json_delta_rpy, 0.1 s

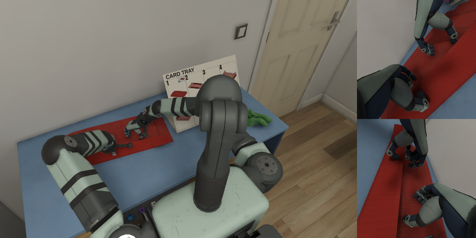R 627 13 14, 1 0 -100, 70 71 1, 48, tips 11 10 104, 18 70 105, 3 70 105, -10 70 102. L 601 128 19, 9 -1 -100, -99 13 -9, 19, tips 13 -18 89, 14 -61 91, 5 -37 63, -8 -33 55. Base. Camera -152 192 911, 62 -34 -71, -48 -88 0

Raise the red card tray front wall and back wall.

{"right": {"grip": 0.63}, "left": {"position": {"x": 0.9, "y": -0.1, "z": -1.9}, "grip": 0.24}}
